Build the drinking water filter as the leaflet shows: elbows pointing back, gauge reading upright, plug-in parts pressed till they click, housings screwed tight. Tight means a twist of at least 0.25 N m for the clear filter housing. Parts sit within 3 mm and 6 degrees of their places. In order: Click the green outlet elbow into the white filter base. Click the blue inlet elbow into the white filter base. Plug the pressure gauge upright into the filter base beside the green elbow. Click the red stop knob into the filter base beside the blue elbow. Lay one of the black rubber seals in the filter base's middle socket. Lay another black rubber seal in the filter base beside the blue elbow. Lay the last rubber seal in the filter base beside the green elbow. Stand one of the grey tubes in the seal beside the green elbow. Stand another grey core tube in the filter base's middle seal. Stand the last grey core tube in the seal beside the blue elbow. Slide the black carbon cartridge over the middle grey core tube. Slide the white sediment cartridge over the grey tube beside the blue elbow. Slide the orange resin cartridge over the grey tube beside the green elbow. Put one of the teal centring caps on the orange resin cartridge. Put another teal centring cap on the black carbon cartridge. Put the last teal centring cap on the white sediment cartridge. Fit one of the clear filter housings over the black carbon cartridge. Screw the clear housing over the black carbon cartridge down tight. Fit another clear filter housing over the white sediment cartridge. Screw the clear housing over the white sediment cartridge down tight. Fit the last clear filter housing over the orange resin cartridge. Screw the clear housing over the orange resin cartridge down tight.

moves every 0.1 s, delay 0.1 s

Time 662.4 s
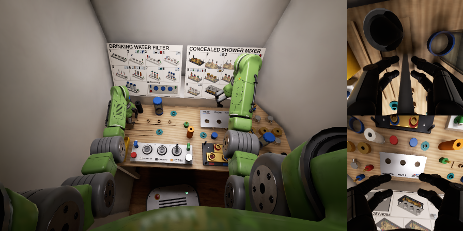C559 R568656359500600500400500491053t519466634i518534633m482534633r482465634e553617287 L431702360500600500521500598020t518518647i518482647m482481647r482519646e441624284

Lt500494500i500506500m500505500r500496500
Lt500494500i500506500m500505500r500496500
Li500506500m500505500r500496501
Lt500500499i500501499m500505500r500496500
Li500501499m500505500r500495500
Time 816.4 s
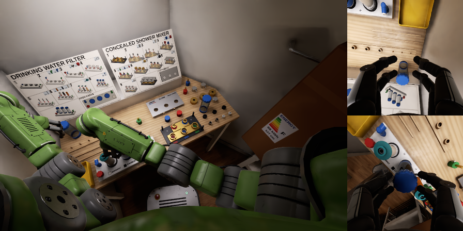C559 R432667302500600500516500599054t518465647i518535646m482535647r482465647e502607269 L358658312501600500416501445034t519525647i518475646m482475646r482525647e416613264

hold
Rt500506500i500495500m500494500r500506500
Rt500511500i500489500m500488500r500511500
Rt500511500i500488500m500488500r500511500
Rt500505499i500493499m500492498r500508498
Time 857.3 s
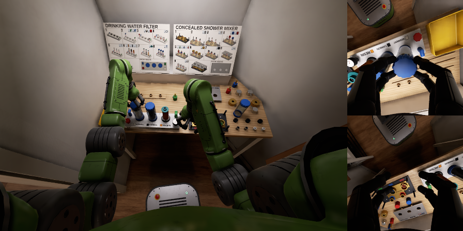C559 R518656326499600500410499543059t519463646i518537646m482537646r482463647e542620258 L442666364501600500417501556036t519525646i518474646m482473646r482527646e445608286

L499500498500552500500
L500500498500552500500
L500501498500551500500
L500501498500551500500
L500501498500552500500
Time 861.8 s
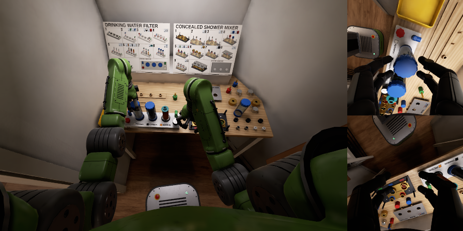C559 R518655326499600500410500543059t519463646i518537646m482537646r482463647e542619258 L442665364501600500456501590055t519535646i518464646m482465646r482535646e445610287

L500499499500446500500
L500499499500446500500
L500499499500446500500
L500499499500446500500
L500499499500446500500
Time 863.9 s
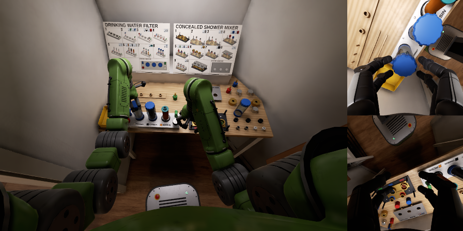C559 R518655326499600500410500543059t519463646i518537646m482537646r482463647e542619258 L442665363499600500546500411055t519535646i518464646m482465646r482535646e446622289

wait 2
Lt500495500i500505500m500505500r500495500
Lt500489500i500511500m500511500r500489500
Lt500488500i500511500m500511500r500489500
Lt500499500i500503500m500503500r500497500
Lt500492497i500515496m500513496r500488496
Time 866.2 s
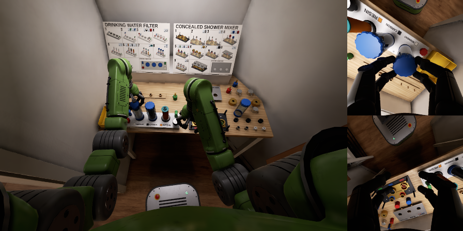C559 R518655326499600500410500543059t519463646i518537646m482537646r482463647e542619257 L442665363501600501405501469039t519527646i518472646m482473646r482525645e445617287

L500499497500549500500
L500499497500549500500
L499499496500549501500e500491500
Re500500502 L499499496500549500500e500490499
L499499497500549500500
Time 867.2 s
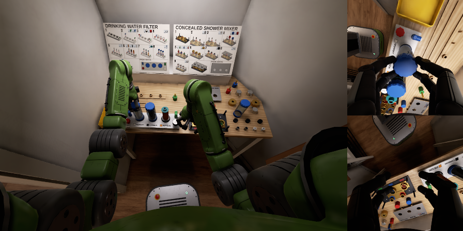C559 R518657326499600500410500543059t519463646i518537646m482537646r482463647e542620257 L443667363501600499493501600039t519528646i518472646m482474646r482526645e445612286

L498499497500549500500
L498499498500549500500
L498499498500549500500
L498499498500550500500
L498500499500549500500
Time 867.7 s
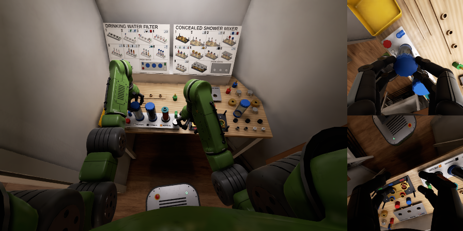C559 R518657326499600500410499543059t519463646i518537646m482537646r482463647e542620258 L443667363500600499574501567039t519528646i518472646m482474646r482526645e445608286

L498499499501549500500
L498499499501549500500
L499499499500544500500
L499499499500535500500
L499499499500522500500
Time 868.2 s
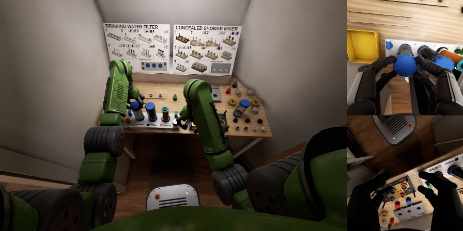C559 R518657326499600500410500543059t519463646i518537646m482537646r482463647e542620258 L443667363500600499599500489039t519528646i518472646m482474645r482526645e445605286

L499499499500510500500
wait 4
Lt500489497i500516495m500514496r500486496
Lt500499500i500501500m500501500r500499500
Lt500501500i500499500m500499500r500501500
Lt500501500i500499500m500499500r500501500
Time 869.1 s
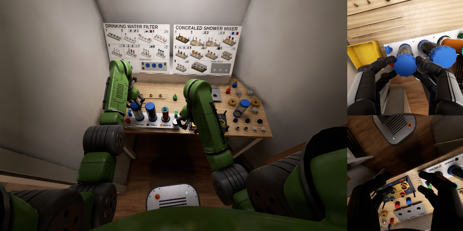C559 R518657326499600500410500543059t519463646i518537646m482537646r482463647e542620258 L442667363500600500597500475044t519530646i518470646m482472646r482528646e445605286

Lt500501500i500498500m500498500r500501500
Lt500502500i500498500m500498500r500502500
Lt499505500i500495500m500493500r500506500
Lt499505500r500507500
Lt499503501m500495501r500505501
L501499499
L501499499500494500500t500499500
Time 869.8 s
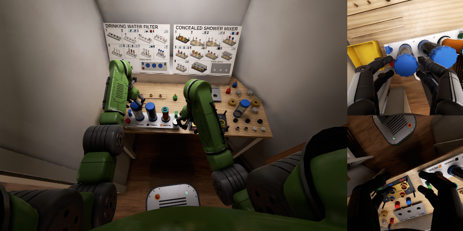C559 R518657326499600500410500543059t519463646i518537646m482537646r482463647e542620258 L442667363500600500597500475054t518536647i518465646m482465646r482535646e445605286

L501499499500483500500
L500499498500470500500r500499500
Re500501501 L500499498500458500500e500502500
L499500499500450501500
L500499500500447501500
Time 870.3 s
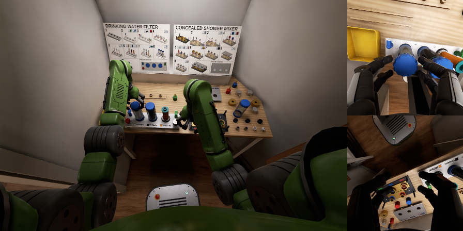C559 R518657326499600500410499543059t519463646i518537646m482537646r482463647e542621258 L443667363500600499597500525053t518535646i518465646m482465647r482535647e445606286

L500499499500446500500
L500499498500446500500
L500500498500447500500
L500500499500447500500
L500499499500447500500
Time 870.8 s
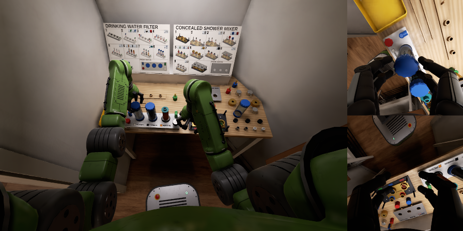C559 R518657326499600500410500543059t519463646i518537646m482537646r482463647e542621258 L442668364500600499533501594053t518535646i518465646m482465647r482535647e445611286

L500499499500447500500
L500499499500447501500
L500500499500446500500
L500500499500447500500
L500499499500447500500
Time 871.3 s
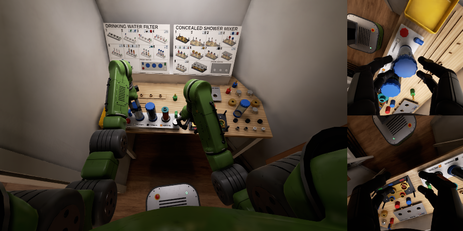C559 R518657326499600500410500543059t519463646i518537646m482537646r482463647e542621258 L442668364501600500440501580053t518535646i518465646m482465647r482535647e445615287

L500498499500447500500
L500499499500446500500
L500500499500447500500
L501499499500447500500
L501500499500447500500
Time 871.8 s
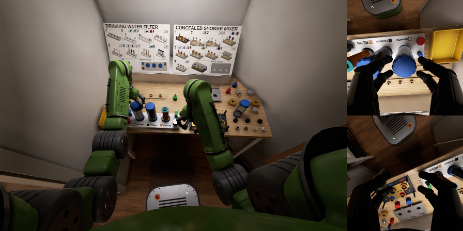C559 R518657326499600500410500543059t519463646i518537646m482537646r482463647e542621258 L442667364501600501400501495053t518535646i518465646m482465647r482535647e445618287

L501500499500447500500
L500499499500446500500
L500499499500446500500
L500499499500447500500
L500499499500447500500
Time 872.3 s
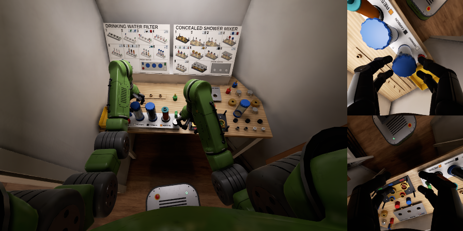C559 R518657326499600500410500543059t519463646i518537646m482537646r482463647e542621258 L442667363500600501449500414053t518535646i518465646m482465647r482535647e446621288

L500499499500447500500
L501499499500447500500
L500500498500452500500
L500499499501463500500
L500499499501477500500
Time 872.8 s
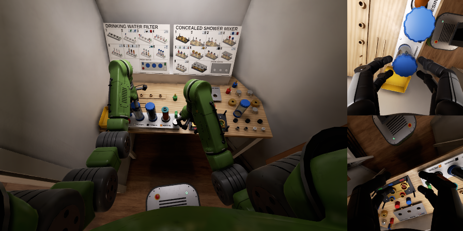C559 R518657326499600500410500543059t519463646i518537646m482537646r482463647e542621258 L442668363499600500538500407053t518535646i518465646m482465647r482535647e445623289

L500499499500490500500
hold
L500499499500500500500
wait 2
Lt500495500i500505501m500506500r500494500
Lt500489500i500511501m500511500r500489500
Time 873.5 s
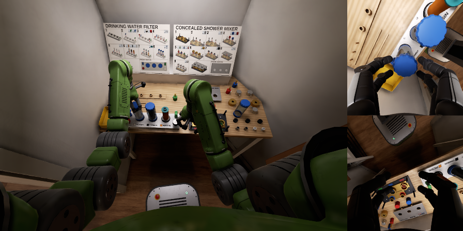C559 R518657326499600500410500543059t519463646i518537646m482537646r482463647e542621258 L442667363499600500551500414052t518534646i518466646m482466647r482534647e445623289

Lt500489500i500512500m500512500r500489500
Lt500496499i500507498m500507498r500493498
Lt500488496i500518494m500518494r500482494
Lt500484494i500523492m500522492r500478492
Lt500484495i500524492m500522492r500478492
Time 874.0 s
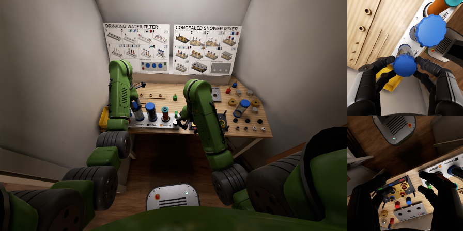C559 R518657326499600500410500543059t519463646i518537646m482537646r482463647e542621258 L442668363500600500551500414040t518528646i518472646m482473646r482527646e445623289

Lt500482494i500526491m500525491r500475491
L500499498500505500500t500480493i500529489m500528489r500472489
L500499498500515500500t500479492i500530488m500529488r500471488
L500499498500528500500i500531488
L500499498500540500500r500471489
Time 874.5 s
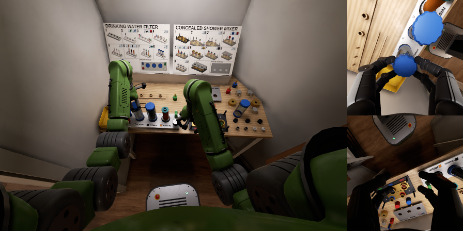C559 R518657326499600500410500543059t519463646i518537646m482537646r482463647e542621258 L442668363500600500531500405039t519527646i518472646m482474646r482526646e445623288

L500499498500547500500
L500499498500550500500
L500499498500550500500
L500499498500550500500
L500499498500550500500
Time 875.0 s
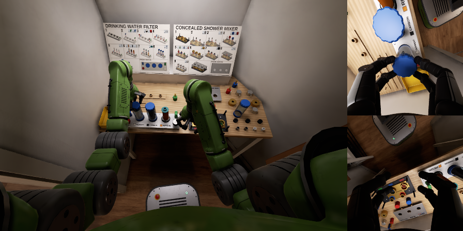C559 R518657326499600500410500543059t519463646i518537646m482537646r482463647e542621258 L442668363500600501445501416038t519527646i518472646m482473646r482526646e445621288

L500499498500550500500
L500499497500550500500
L500499497500550500500
L500499497500550500500
L499499497500550500500
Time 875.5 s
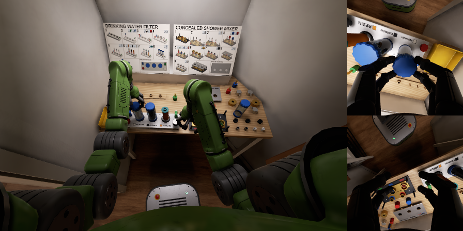C559 R518657326499600500410500543059t519463646i518537646m482537646r482463647e542621257 L442668363501600500400501493038t519527645i518472646m482473646r482526646e445619287

L499499498500550500500
L499499497500550500500
L499499497500550500500
L499499497500550500500
L499499497500550500500
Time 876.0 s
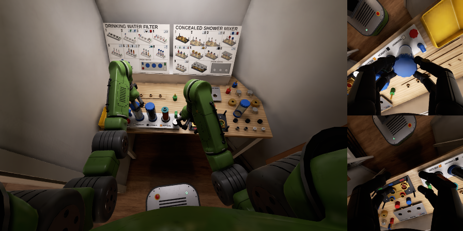C559 R518657326499600500410499543059t519463646i518537646m482537646r482463647e542621257 L442668364501600500434501575038t519527646i518472646m482474646r482526646e445617287

L499499497500550500500
L499499497500550500500
L498499497500550500500
L498498497500550500500
L498498497500550500500
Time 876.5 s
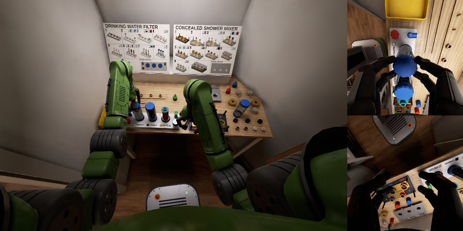C559 R518657326499600500410499543059t519463646i518537646m482537646r482463647e542621258 L443668363500600499519501598038t519527646i518473646m482474646r482526646e445614286

L498498498500550500500i501530488m501529489r501471489
L498498498500550500500i501530488m501529489r501471489
L498498498500550500500t499480493i501530488m501529489r501471489
L498498498500550500500i501530488m501528489r501471489
L499499498500550500500t499479493i501530488m501528489r501471489
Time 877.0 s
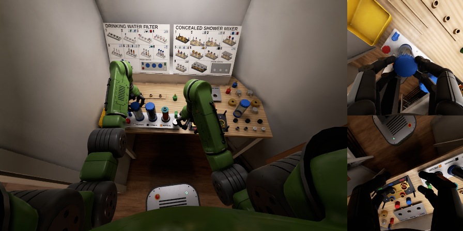C559 R518657326499600500410499543059t519463646i518537646m482537646r482463647e542621258 L443668363500600499590501544038t519527646i518473646m482474646r482526646e445610286

L499499498500550500500i501530488m501528489r501471489
L499499498500545500500i501530488m501528489r501471489
L499499498500535500500i502530488m502528489r502471489
L500499498500522500500i502530488m502528489r502471489
L500499498500510500500i502530488m502528489r502471489
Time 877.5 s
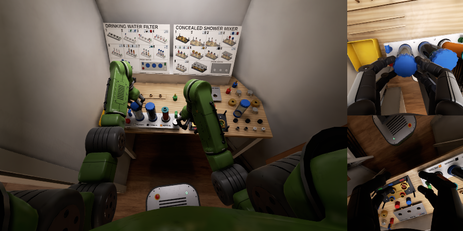C559 R518657326499600500410500543059t519463646i518537646m482537646r482463647e542621258 L443668363499600500597501475038t519527646i518473646m482474646r482526646e446608286

Li502530488m502528489r502471489
Li502530488m502528489r502471489
Li502530488m502528489r502471489
Li502530488m502528489r502471489
Li502530488m502528489r502471489
Li502530488m502528489r502471489
Li502530488m502528489r502471489
Lt499489497i501516496m501515496r501485496
Lt500501500i500501500m500501500r500499500
Li500499500m500499500r500501500
L500499498t500501500i500499500m500499500r500501500
Lt500501500i500499500m500499500r500501500
Lt500502500i500498500m500498500r500502500
Lt500506500i500495500m500494500r500507500
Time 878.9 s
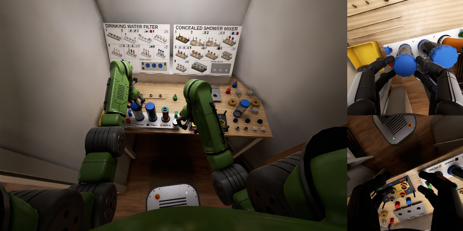C559 R518657326499600500410500543059t519463646i518537646m482537646r482463647e542621258 L443668363499600500596500473045t519530646i518469646m482471646r482529646e446607286

Lt499506500i500495500m500494500
Lt499503500r500504500
Li500499500
L500499499500494500500
L500499499500485500500
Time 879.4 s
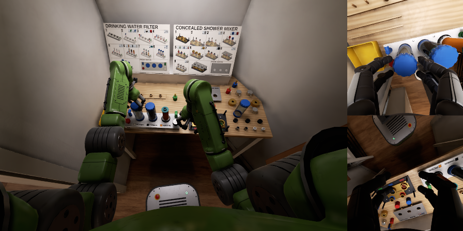C559 R518657326499600500410500543059t519463646i518537646m482537646r482463647e542621258 L443668363499600499597500476054t518535646i518465646m482465646r482535646e446608286

L500499499500472500500
L500499499500460500500
L500499499500453500500
L500499499500450500500
L500499499500450500500
